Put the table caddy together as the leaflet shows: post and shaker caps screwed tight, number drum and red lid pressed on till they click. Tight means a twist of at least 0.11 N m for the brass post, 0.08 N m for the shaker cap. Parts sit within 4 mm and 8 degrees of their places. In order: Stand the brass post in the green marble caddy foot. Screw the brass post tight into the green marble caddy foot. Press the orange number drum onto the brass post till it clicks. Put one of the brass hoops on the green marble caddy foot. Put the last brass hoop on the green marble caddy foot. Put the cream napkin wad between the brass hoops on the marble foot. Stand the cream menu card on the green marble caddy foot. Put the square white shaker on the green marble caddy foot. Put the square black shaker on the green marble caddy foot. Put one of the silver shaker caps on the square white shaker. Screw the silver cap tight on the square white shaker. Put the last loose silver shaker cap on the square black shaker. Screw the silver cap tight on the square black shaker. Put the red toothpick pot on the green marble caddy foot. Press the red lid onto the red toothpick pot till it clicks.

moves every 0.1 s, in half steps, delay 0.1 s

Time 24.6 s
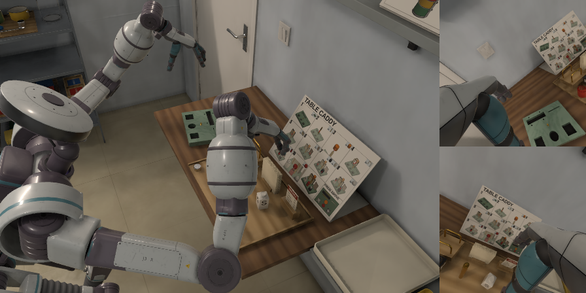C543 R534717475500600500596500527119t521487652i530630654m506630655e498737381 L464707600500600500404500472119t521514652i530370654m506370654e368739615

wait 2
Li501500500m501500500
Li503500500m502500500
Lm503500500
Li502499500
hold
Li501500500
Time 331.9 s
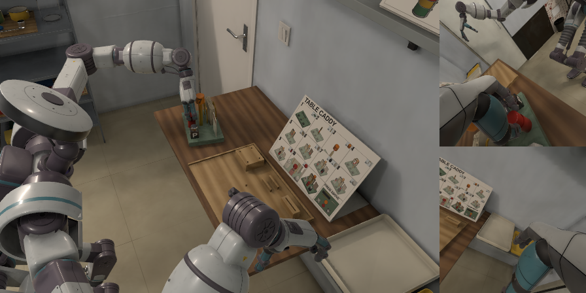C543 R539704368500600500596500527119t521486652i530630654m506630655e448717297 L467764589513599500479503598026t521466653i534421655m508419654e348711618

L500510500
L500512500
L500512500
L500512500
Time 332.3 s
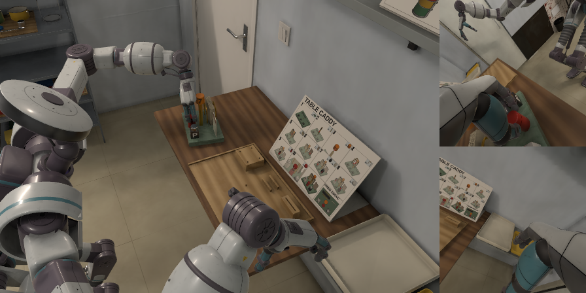C543 R539704368500600500596500527119t521486652i530630654m506630655e448717297 L467766589513599500479503598026t521466653i534421655m508419654e348711618

L500516500
L501518501
L501518501
L501518501
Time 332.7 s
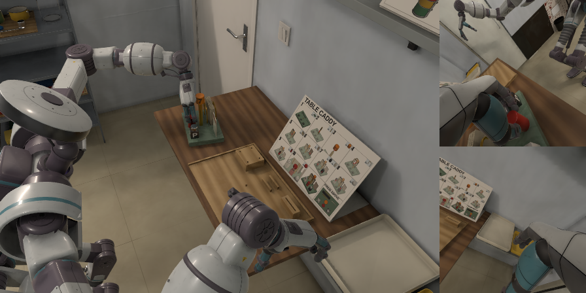C543 R539704368500600500596500527119t521486652i530630654m506630655e448717297 L467767589513599500479503598026t521466653i534422654m508419653e348712618

L503514503
L503502503
hold
hold
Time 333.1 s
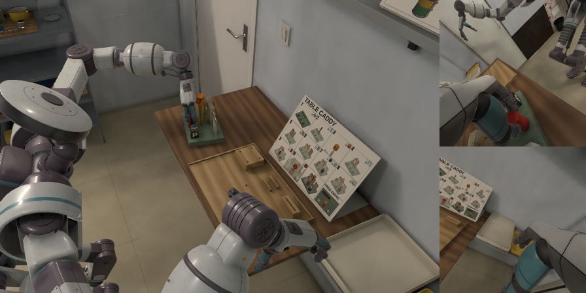C543 R539704368500600500596500527119t521486652i530630654m506630655e448717297 L467767589513599500480503598026t521466653i534421654m508419653e348712618

hold
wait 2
L501500501t503471490i497515495m501512496
hold
L500502500
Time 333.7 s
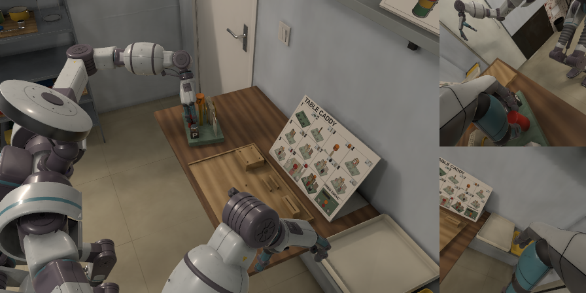C543 R539704368500600500596500527119t521486652i530630654m506630655e448717297 L467766589513599500480503598026t521466653i534421654m509418654e348711618

hold
hold
hold
L501504501500502500500t502477493i498512496m499510497
L500504503t501491498i499505499m500504499
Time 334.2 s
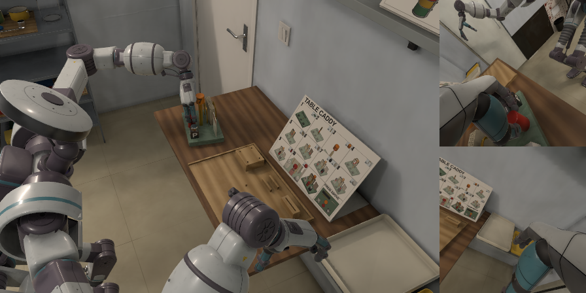C543 R539704368500600500596500527119t521486652i530630654m506630655e448717297 L467767589513599500480503598026t521466653i534421654m509418654e348711618

Lt500501500i499500500m501500500
Li500499500m500499500
L500502503m500499500
L500498503500498500500t500500499i500499500m500499500
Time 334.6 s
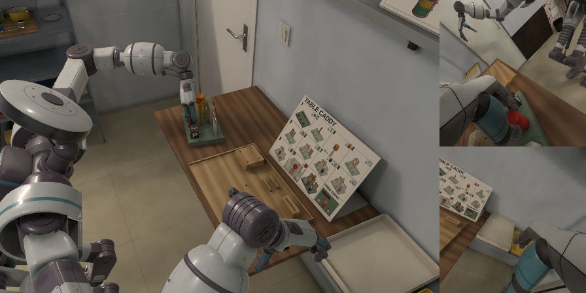C543 R539704368500600500596500527119t521486652i530630654m506630655e448717297 L467767589513599500480503598030t521468653i534419655m509416654e348712618

L499482501500496500500t500502500i500498500m500498500
L497460500501494501500t500505500i500494500m500495500
L490438499500484503500i499494500
L482428499499474504500t501502501m500498500
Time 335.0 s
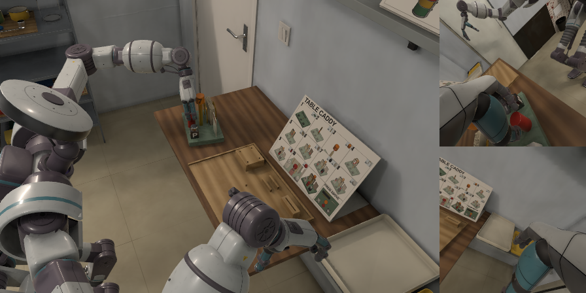C543 R539704368500600500596500527119t521486652i530630654m506630655e448717297 L466759589512599501474502596039t521472653i534414655m509412655e346711618

L469428498500468506500i500499500m500501500
L460432498499466507500
L450440499497464506500t500499500
L442450502497464506500
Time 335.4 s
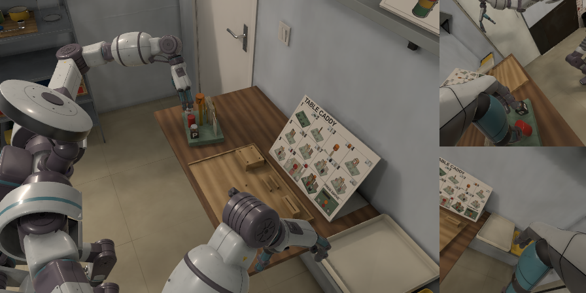C543 R539704368500600500596500527119t521486652i530630654m506630655e448717297 L457744589507600502450501587040t521472654i534412655m509413655e335711617

L432458501497464506500
L424466498496466507500
L421484498494466506500
Re501500501 L428504502496468504500e421536475
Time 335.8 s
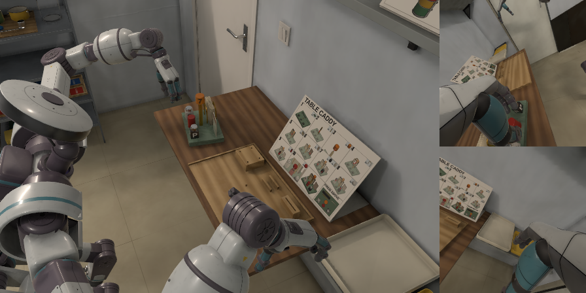C543 R539704368500600500596500527119t521486652i530630654m506630655e448717297 L441737589502600501429501571039t521472653i534412655m509413655e318716614

L451524502497476503500
L476532502497486503500
L493524501
L500510500
